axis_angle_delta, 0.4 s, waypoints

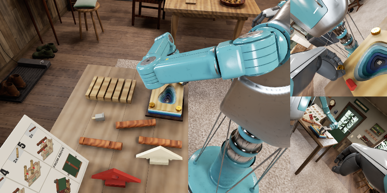R 340 -413 204, 16 30 -94, 47 81 34, 12, tips 16 33 125, 21 60 126, 4 60 125. L 371 119 71, 1 0 -100, 81 58 1, 14, tips 17 -33 123, 23 -62 125, 6 -63 124. Base. Camera -130 717 748, 55 -42 -72, -60 -80 1

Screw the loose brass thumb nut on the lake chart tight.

right position: 0.0 0.0 0.0; rotation: 0.95 -0.32 0.04 0.1; gripper: 1.1; thumb: 0.0 0.0 0.0; index: 0.0 0.0 0.0; middle: 0.0 0.0 0.0
left position: 0.0 -0.2 0.1; rotation: 0.00 0.00 -1.00 50.9; gripper: 0.0; thumb: 0.1 -2.7 -1.1; index: -0.3 1.4 -0.5; middle: 0.0 1.2 -0.5
base: 0.0 0.0 0.0
